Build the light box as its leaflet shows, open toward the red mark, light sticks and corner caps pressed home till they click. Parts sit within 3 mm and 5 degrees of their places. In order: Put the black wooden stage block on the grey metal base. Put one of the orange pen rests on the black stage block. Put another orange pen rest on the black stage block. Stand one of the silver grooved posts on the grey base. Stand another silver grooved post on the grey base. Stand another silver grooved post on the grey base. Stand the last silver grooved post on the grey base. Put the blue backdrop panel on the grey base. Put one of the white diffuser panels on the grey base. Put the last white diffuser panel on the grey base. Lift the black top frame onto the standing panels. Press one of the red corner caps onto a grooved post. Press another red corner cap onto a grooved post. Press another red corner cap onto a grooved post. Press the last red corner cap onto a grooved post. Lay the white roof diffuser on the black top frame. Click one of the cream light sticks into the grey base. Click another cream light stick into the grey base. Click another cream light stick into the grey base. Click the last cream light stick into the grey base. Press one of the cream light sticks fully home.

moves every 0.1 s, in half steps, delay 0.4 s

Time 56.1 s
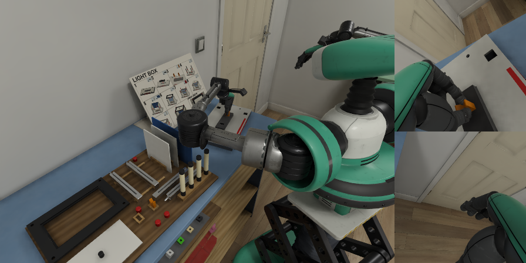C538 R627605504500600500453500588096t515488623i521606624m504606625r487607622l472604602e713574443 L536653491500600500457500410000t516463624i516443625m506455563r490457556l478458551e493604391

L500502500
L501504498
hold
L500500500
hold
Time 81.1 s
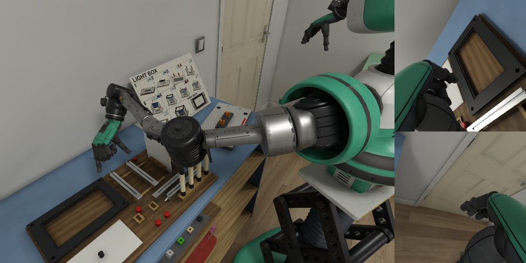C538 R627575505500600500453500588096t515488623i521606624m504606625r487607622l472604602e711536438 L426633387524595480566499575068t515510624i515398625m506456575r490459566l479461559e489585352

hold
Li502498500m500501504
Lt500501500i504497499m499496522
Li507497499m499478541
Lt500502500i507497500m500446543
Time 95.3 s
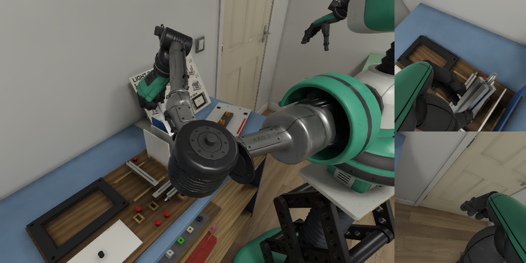C538 R627575504500600500453500588096t515488623i521606624m504606625r487607622l472604602e711536438 L467589408513590542593474527013t517467624i524438625m505439625r490457556l478458551e498561312

L560500561526516503500
L561500563526516503500
L565500564527516506500
L565498562527516506500
L566498560526516505500t502465483m500517492
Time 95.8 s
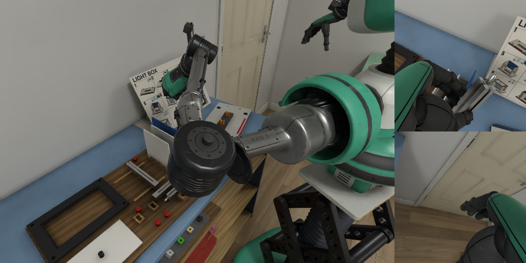C538 R627575504500600500453500588096t515488623i521606624m504606625r487607622l472604602e711536438 L484588425517578560596474507013t516467624i524438625m505438625r490457556l478458551e497562313

L563496562526516505500
L563498562526516503500
L563502562526516503500e486536550
L563506562524514505500
L564514560517510505500
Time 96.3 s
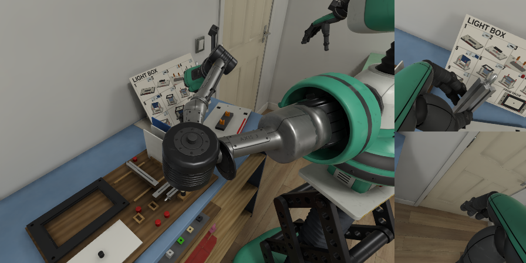C538 R627575504500600500453500588096t515488623i521606624m504606625r487607622l472604602e711536438 L501588442524563574597480486013t516467624i524439625m506438625r490457556l478458551e493568321

L563526557514508502500
L560528559512506501500
L562528559510506503500
L563528557510506503500e515550577
L561528557510506501500
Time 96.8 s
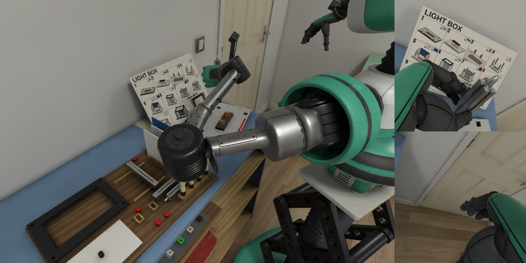C538 R627575504500600500453500588096t515488623i521606624m504606625r487607622l472604602e711536438 L519590459531549582595487471013t515467624i524439625m506438626r490457556l478458551e489580337

L559528556510506501500
L560530559510506503500
L563532557510506503500e536540564
L563532555510504503500
L561528557510504501500e540532557
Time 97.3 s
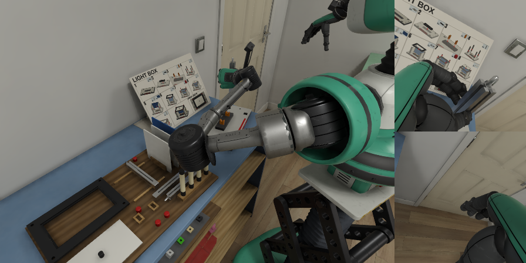C538 R627575504500600500453500588096t515488623i521606624m504606625r487607622l472604602e711536438 L535597475536541584593492464013t515467624i524439625m506438626r490457556l478458551e492595358

L559528554510506501500
L551530548508506502500
L541536537506504502500e533522530
L525540522
L510544509502500501500t505466484m499518491
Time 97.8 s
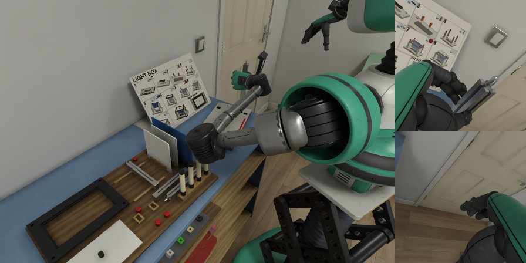C538 R627575504500600500453500588096t515488623i521606624m504606625r487607622l472604602e711536438 L552605491539534585591497459013t515467624i524439625m506438626r490457556l478458551e503606375

L501544502
L498544499e505512491
L499538498
L499532498e510518488
L502518499
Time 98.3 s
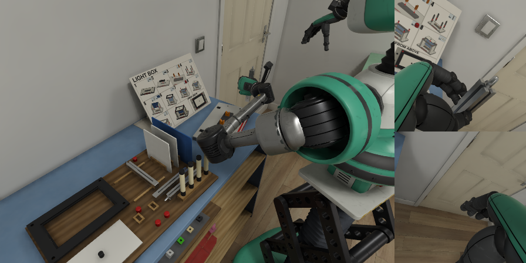C538 R627575504500600500453500588096t515488623i521606624m504606625r487607622l472604602e711536438 L560616498541532586590500457013t515467624i524439625m507438626r490457556l478458551e511612382

L500506500e513518491
hold
hold
L500498500
hold
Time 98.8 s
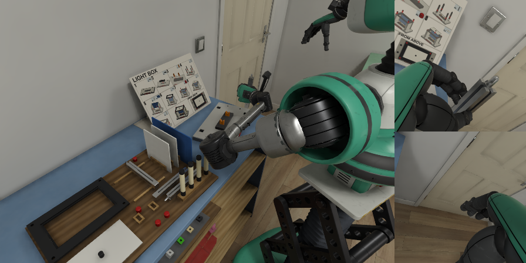C538 R627575504500600500453500588096t515488623i521606624m504606625r487607622l472604602e711536438 L561624498541531586590500457013t515467624i524439625m508438625r490457556l478458551e513616379

hold
L500500500
L500502500
L500508500496500499500
L499512498494500500500
L499514498493500502500
L499516498493498502500
